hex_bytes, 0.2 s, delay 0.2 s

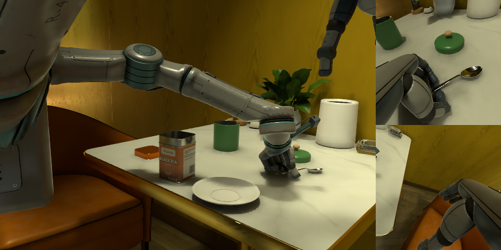R 233 10 445, 0 100 0, 95 0 30, 93, tips 15 -10 122, 21 103 119, 4 105 123, -13 105 119, -28 102 98. L 282 310 830, 44 90 4, 15 -3 -99, 6, tips 18 -30 104, 18 -65 105, 6 -37 87, -9 -31 79, -18 -33 70. Camera 1058, 0 21 98, 100 -2 0

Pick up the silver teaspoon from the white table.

800800800800800800000800800800800800800800800800800800800800800800800800800800800800F117FA7DF80080681C7FE800800800800800800800800800
